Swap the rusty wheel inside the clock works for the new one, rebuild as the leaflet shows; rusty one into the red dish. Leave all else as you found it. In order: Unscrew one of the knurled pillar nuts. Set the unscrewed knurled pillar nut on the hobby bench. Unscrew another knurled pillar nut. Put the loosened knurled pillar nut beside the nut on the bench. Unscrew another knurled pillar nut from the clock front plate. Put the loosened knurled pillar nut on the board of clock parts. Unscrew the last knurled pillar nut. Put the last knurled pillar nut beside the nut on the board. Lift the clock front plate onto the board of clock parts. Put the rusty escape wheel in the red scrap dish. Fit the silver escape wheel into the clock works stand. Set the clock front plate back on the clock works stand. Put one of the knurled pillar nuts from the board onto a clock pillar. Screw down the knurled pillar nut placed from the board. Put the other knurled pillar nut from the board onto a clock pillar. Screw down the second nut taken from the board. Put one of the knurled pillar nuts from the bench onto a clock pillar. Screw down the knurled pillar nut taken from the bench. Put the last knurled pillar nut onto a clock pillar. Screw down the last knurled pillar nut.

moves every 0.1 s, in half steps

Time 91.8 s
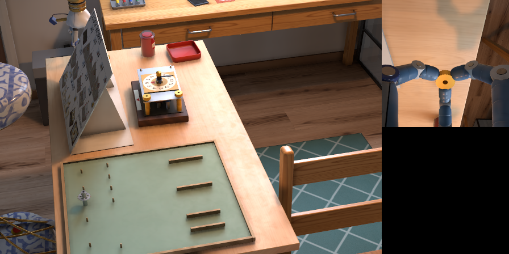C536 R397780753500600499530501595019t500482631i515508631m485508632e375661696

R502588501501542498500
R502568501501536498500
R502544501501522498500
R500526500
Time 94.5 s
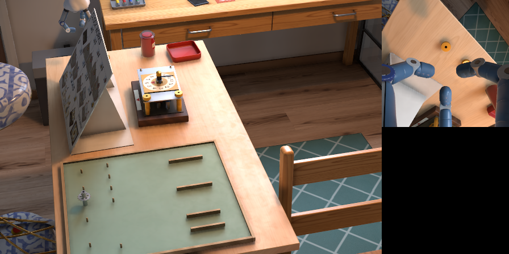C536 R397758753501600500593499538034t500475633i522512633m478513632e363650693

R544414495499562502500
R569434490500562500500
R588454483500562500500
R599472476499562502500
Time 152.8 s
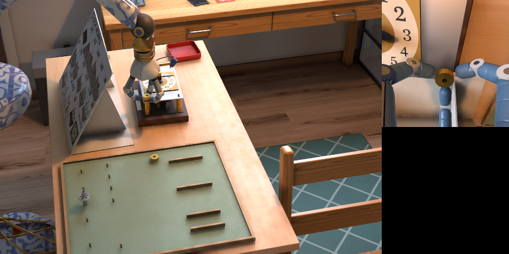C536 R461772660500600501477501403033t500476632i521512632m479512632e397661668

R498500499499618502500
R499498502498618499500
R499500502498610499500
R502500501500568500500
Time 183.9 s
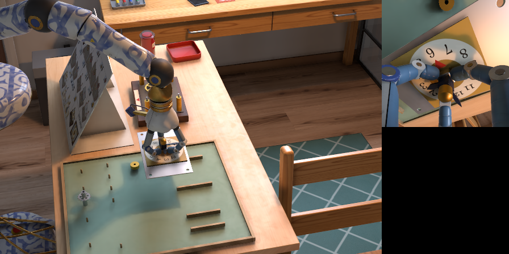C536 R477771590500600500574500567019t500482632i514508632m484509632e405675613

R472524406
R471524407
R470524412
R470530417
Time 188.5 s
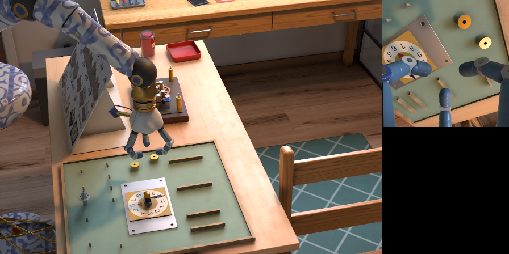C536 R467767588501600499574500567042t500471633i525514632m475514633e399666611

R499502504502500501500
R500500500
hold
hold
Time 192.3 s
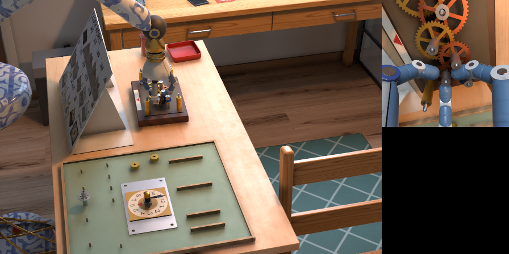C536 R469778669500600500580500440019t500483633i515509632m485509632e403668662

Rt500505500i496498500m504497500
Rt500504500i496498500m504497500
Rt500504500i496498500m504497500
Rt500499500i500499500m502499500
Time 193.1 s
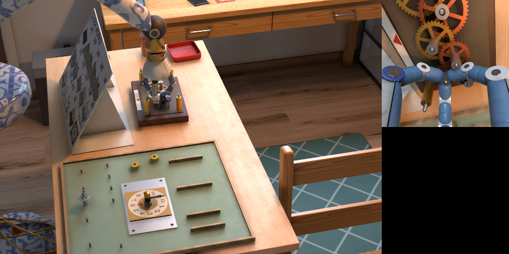C536 R469778669500600500580500440007t500489631i510506632m490505631e403668662

R499490502t500505497
R499474502
R499458502
R500446503
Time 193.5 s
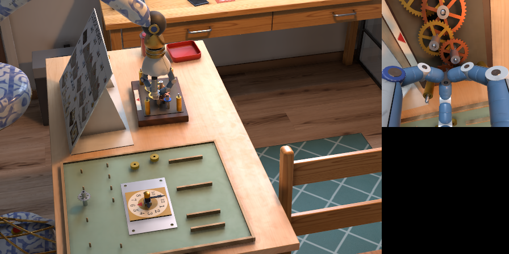C536 R469773669500600500580500440007t500489631i510506632m490506632e402665662

R505438504
R510430503
R532434506
R566446512
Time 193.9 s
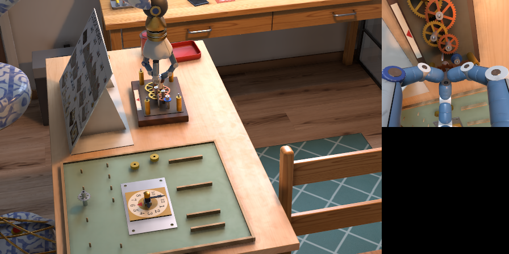C536 R472759670500600500580500440007t500489631i510506632m490505632e399661661

R582470514
R573496512
R549508507
hold
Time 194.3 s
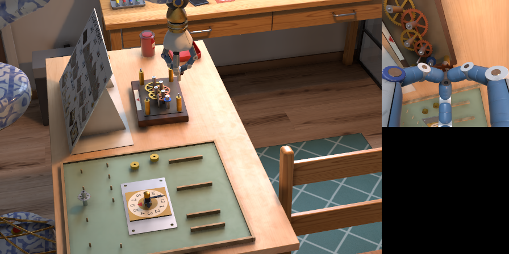C536 R487756673499600500580500440007t500489631i510506632m490505632e408677661

R504502501
hold
hold
B500502500
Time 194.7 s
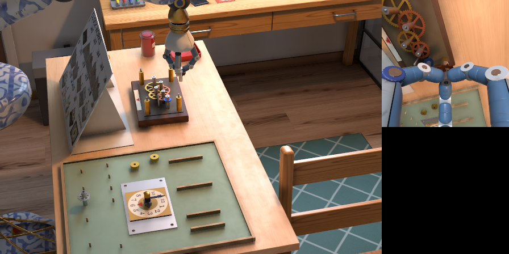C536 R487756673500600500580500440007t500489631i510506632m490505632e408677661

B500506500
B500513500
B500520500
B500527500
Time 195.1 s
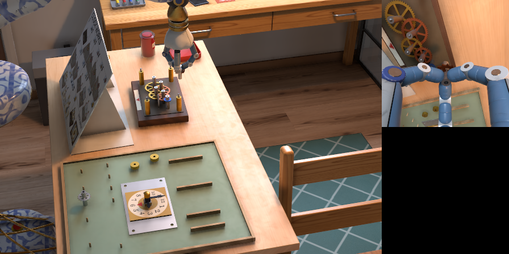C536 R486756678500600500580500440007t500489631i510506632m490505632e407677666

B500533500
B500539500
B500543500
B500548500
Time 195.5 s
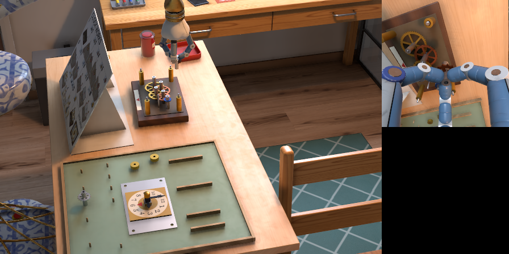C536 R483756694500600500580500440007t500489631i510506632m490505632e404677682

B500551500
B500553500
B500555500
B500555500
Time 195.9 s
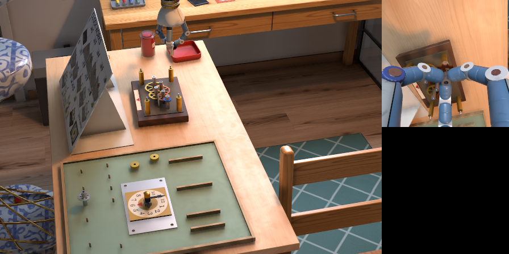C536 R478756716500600500580500440007t500489631i510506632m490505632e400677704

B500555499
B500554499
B500551500
Ri491497494 B500547500
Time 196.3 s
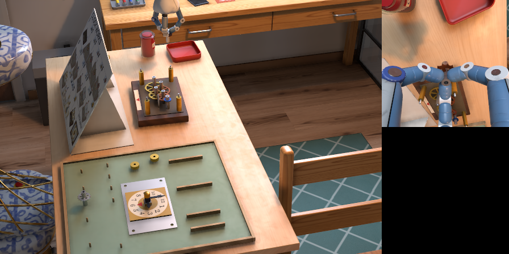C536 R474756739500600500580500440007t500489631i510506632m490505632e395677727

B500543500
B500539500
B500533500
B500527500
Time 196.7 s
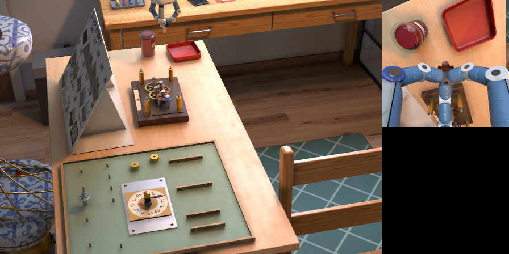C536 R471756756500600500580500440007t500489631i510506632m490505632e392677744

B500520500
B500513500
B500507500
hold
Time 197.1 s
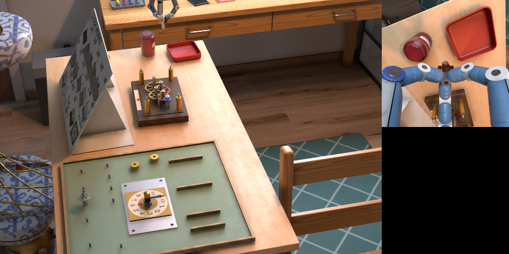C536 R470756762500600500580500440007t500489631i510506632m490505632e391677750

hold
R510518501500522500500
R520538504501546498500
R538554508502556494500
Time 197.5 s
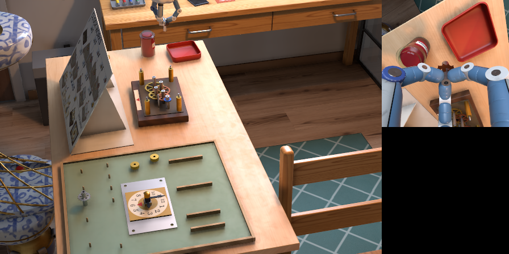C536 R472760762500600500569500428007t500489631i510506632m490505632e393682750

R548562509505552488500
R537576505505542488500
R519578503502530491500
R507566501501516496500
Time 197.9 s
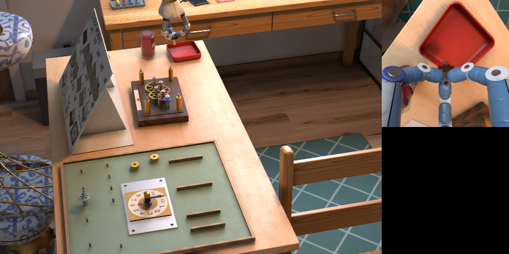C536 R479776764506600501543498410007t500489631i510506632m490505632e396697750

R504550501
R503534500
R500522500t500504498i492495494m508497495
R499510502
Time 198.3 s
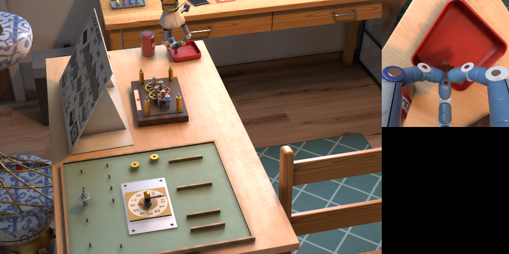C536 R479784764507600501541498409007t500489631i510506632m490505632e397703750

hold
hold
hold
R501500498
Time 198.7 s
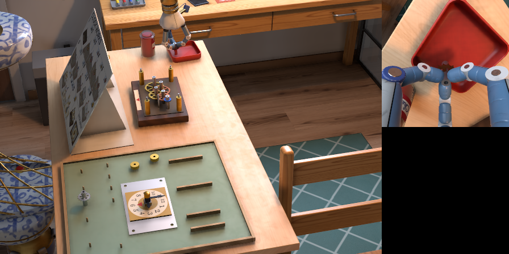C536 R479785764507600501541498409007t500489631i510506632m490505632e397703750

R500504500
R498504499
R500498500
hold
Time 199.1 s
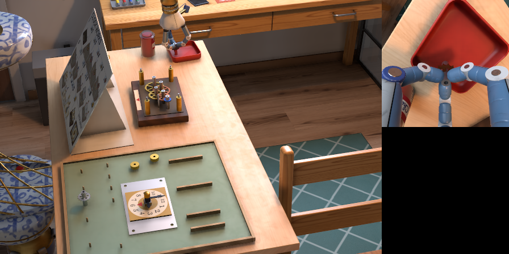C536 R479785764507600501541498409007t500489631i510506631m490505632e397703750

hold
hold
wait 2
Rt500503498i494496496m507498496
R499500502t500501500i498499499m502499499
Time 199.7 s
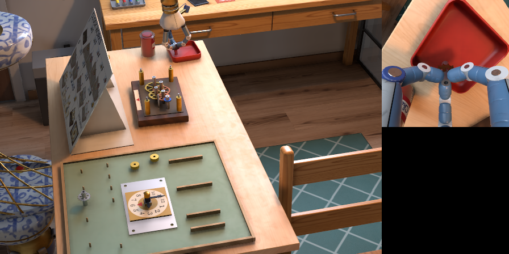C536 R479785764507600501541498409007t500489631i510506632m490505632e397704750

Rt500499500i501500500m499500500
Rt500499500i501501500m499501500
Rt500498500i501501500m498501500
Rt500497500i502501500m498501500
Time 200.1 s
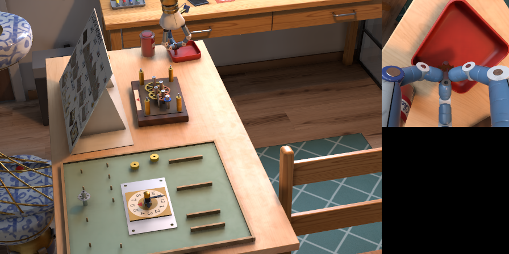C536 R479785764507600501541498409011t500487632i512507632m488506632e397703750

Rt500493500i505503500m495503500
Ri505503500m495503500
hold
Rt500498501m498502501
hold
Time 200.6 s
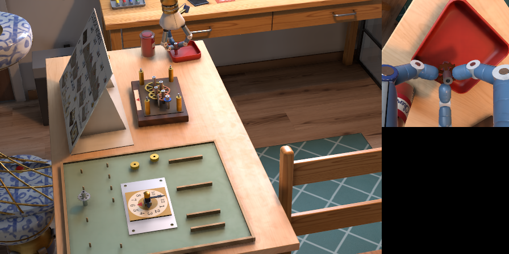C536 R479785764507600501541498409023t500480632i517510632m483509632e397703750

hold
R498496499
R498476499
R497454497
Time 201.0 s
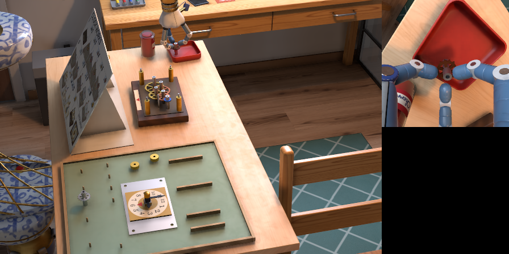C536 R479782764507600501541498409024t500480633i517510632m483510633e397701751

R487436478
R472428455500500503500
R459436437499500504500
R451452425498500506500
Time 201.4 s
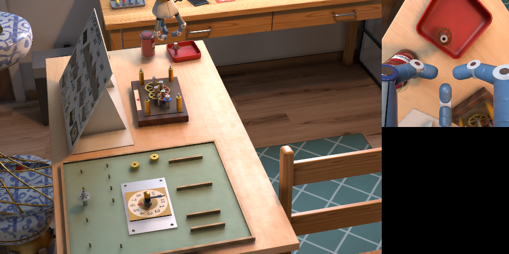C536 R473768753506600501541498409024t500480633i517510632m483510633e393682749

R446464418498500506500
R445472417498500506500
R443482415499500507500
R447492421499500507500
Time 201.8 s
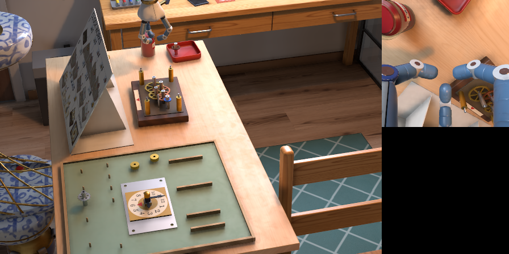C536 R461763735503600501541499409024t500480633i517510632m483510633e387666742

R456508434
R468518454498500506500
R485516477
R496506492
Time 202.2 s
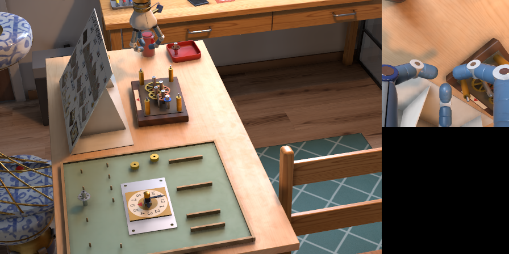C536 R455766727500600500541500409024t500480633i517510632m483510633e385662738

hold
hold
hold
B500496500
B500489500
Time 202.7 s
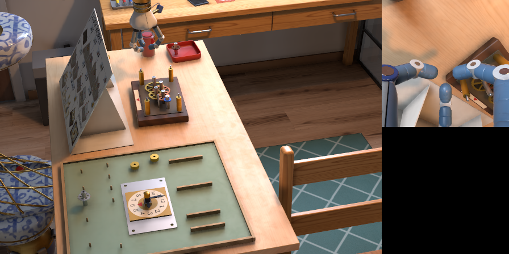C536 R455766726500600499541499409024t500480633i517510632m483510633e386663737

B500481500
B500473500
B500466500
B500459501
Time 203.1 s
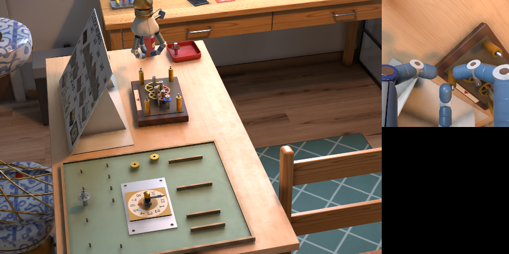C536 R458766714500600499541499409024t500480633i517510632m483510633e388663726

B501454501
B501449500
B500445500
B500442501
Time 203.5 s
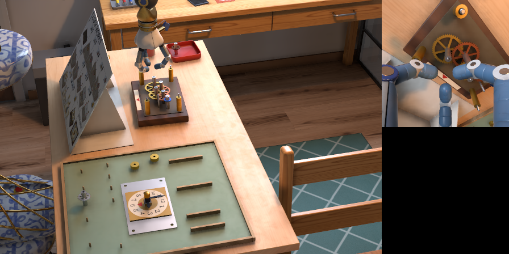C536 R462766691500600499542500409024t500480633i517510632m483510633e392663705

B501442501
B501441500
R500500500 B500441500
B500444500
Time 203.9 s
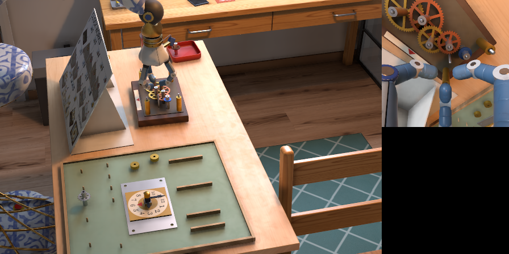C536 R467766667500600500542500409024t500480633i517510632m483510633e397663680

B500447501
B500451501
B500455500
B501462500
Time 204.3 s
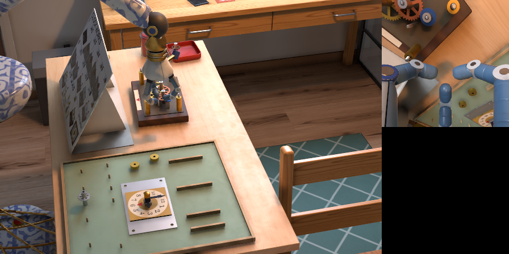C536 R472766646500600500542500409024t500480633i517510632m483510633e401663659

B501469500
B500476500
B500484500
B500492500
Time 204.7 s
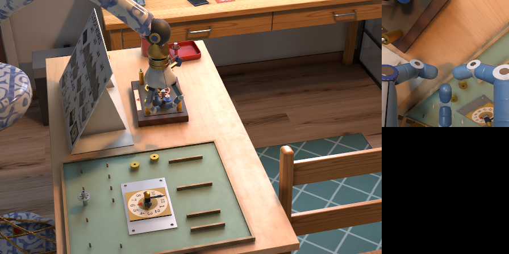C536 R474766638500600500542500409024t500480633i517510632m483510633e404663649

hold
hold
hold
hold
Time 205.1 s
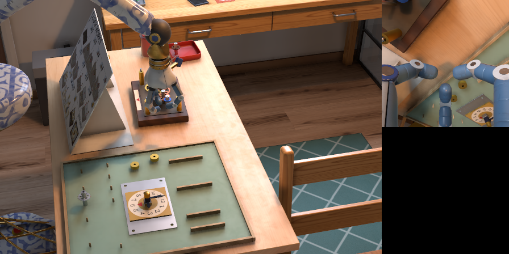C536 R474766638500600499542500409024t500480633i517510632m483510633e404663648

R498476499500506500500t500501500
R497450497500512500500t500503499i497498499m503498498
R490428484500516500500t500502500i499499501m501499500
R480418468500516500500t500502499i498499499m503498499
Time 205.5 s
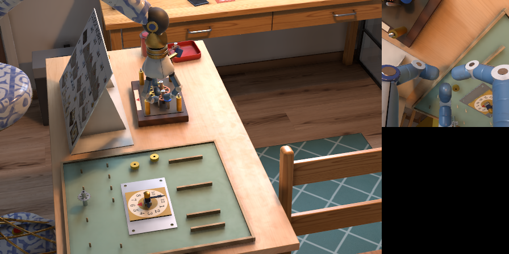C536 R472754635500600499533499406020t500482632i516509632m485509632e400658648

R466424447500516500500t500504498i495497497m505497497
R453438432502516501500t500500501i500500501m500500501
R447460421502516501500t500499501i501501501m498501501
R443480415499514502500
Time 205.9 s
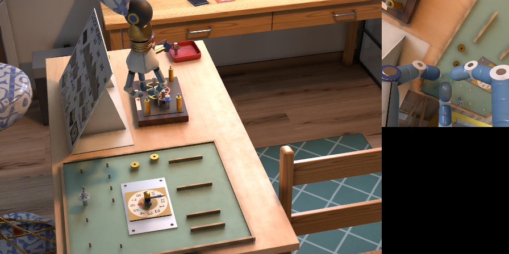C536 R462743620501600500522500402018t500483633i515509632m485508632e392647643

R440496413499514502500
R439508409500516503500
R442520411502516501500
R444528411500516500500
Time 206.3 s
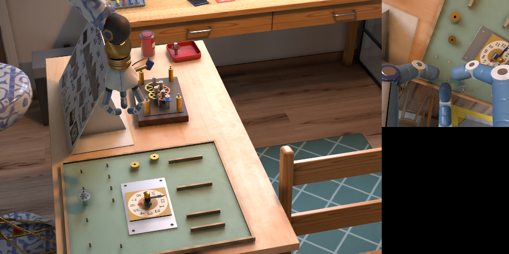C536 R449745601501600501511501401020t500482633i516509632m484509632e387643635

R445534414499516502500
R446540415499514502500
R449544418500514500500
R448546416500516500500
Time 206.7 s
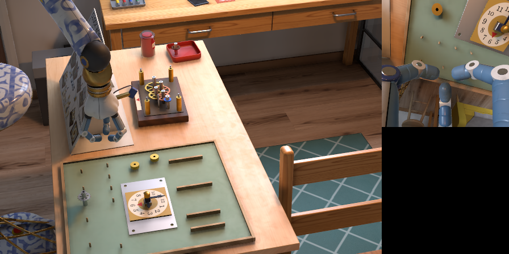C536 R438754583500600501499501400020t500482633i516509632m484509632e387645627

R448552419499516502500
R450560423497516500500
R454566430498516499500
R460566439500514500500
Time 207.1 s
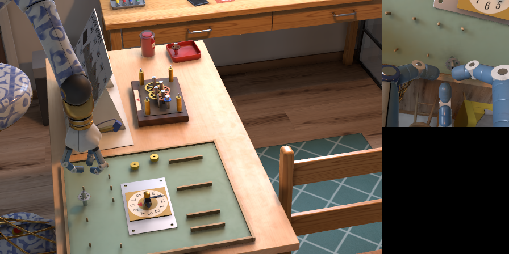C536 R427768566500600501487501401020t500482633i516509632m484509632e390651616

R474558460500512500500
R490544481498510499500
R495524493
R498508499
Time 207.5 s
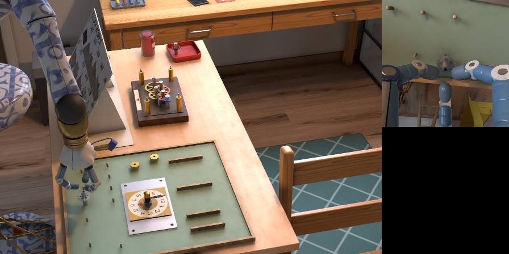C536 R425776562500600500482500402020t500482633i516509632m484509632e392656610

hold
hold
R498514499
R497530497
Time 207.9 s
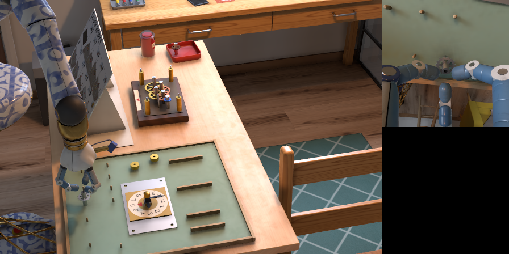C536 R425778562500600500481500402020t500482633i516509632m484509632e393657610

R497536497
R500532500
R502518501
R500506500
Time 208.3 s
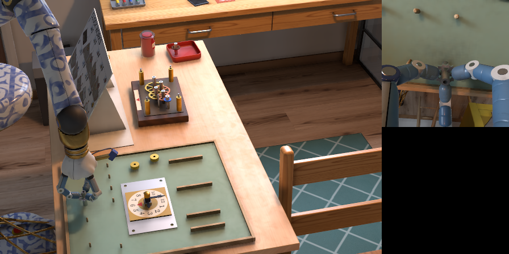C536 R425784562500600500482500402020t500482633i516509632m484509632e395661607

hold
hold
Rt500503500i498499500m502499500
Rt500505500i496497500m504498500
Rt500505500m504498500
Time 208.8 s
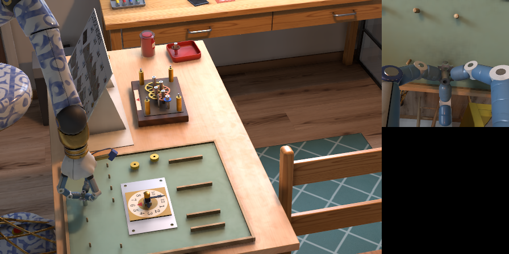C536 R424784562500600500482500402015t500485633i513508632m486508633e395661607

Rt500505500i496497500m504498500
Rt500504500i496498500m504498500
Rt500505500i496498500m504498500
Rt500501499i498499499m502499499
Rt500503497i495497496m505497496
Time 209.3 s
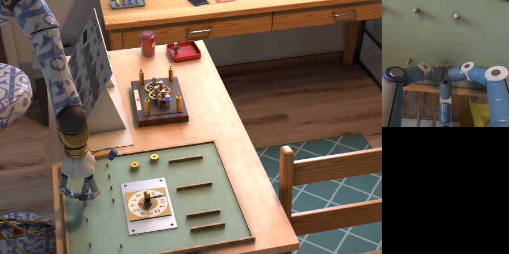C536 R424783562500600500482500402008t500489634i511506634m489507634e394661607

Rt500505495i492495493m508495493
Rt500506495i491495493m509495493
Ri492495494m508495494
hold
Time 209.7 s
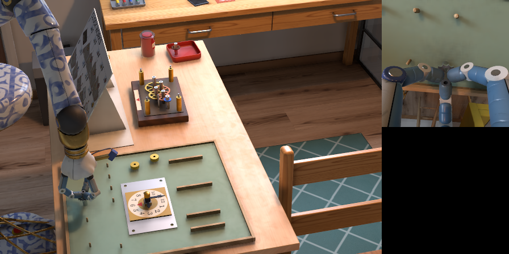C536 R424784562500600500482500402007t500489632i510506632m490506632e395661607

hold
hold
R500496500
R500482500
R500464500
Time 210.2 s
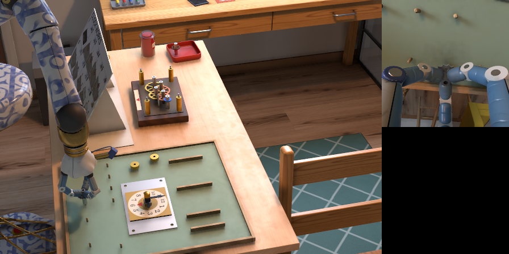C536 R424781562500600500482500402007t500489632i510506632m490506632e394660608

R505436504500494500500
R511416512500486500500
R525410526499482502500
R539416541500478503500
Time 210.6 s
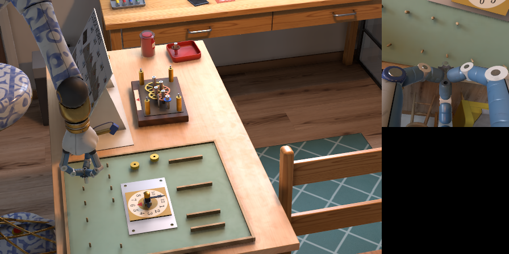C536 R428764566500600499492499400007t500489632i510506632m490506632e389651614

R553428555502476501500
R559440563502476501500
R561450570502476501500
R563456577500476500500
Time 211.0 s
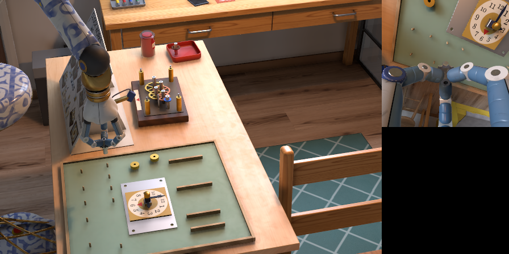C536 R441751580500600500510500401007t500489632i510506632m490506632e388646623

R561466583500478500500
R560470587500478500500
R553476589500476500500
R549480594500476500500
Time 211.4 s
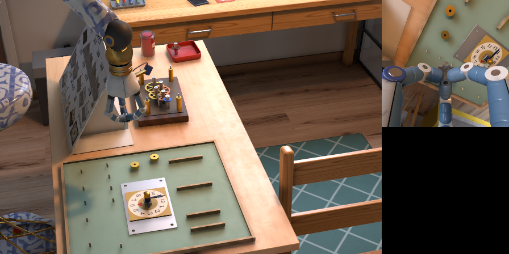C536 R453745599500600499527499404007t500489632i510506632m490506632e389645632

R546486597503478500500
R545490598503476500500
R538492598500476500500
R535494601500476500500
